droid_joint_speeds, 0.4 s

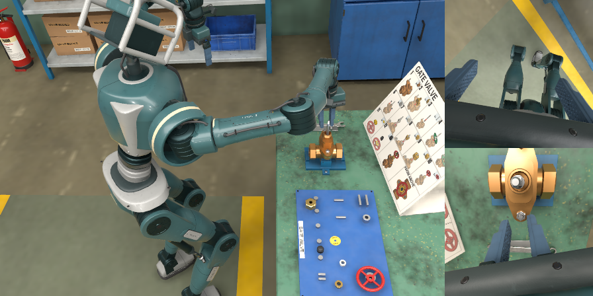R joints 100 32 -110 73 -82 86 152, 553 -246 119, -5 -15 -99, -92 40 -1, 24. L joints 111 48 -79 126 -63 102 -98, 314 161 287, 0 0 -100, 0 -100 0, 110. Torso joints 372. Base. Camera -250 -1054 1196, 31 62 -72, 84 -53 -9

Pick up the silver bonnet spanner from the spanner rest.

[-0.09, -0.10, 0.06, -0.14, -0.06, -0.12, -0.72, 0.73, 0.00, 0.00, 0.00, 0.00, 0.00, 0.00, 0.00, 0.00, 0.000, 0.000, 0.000, 0.000]
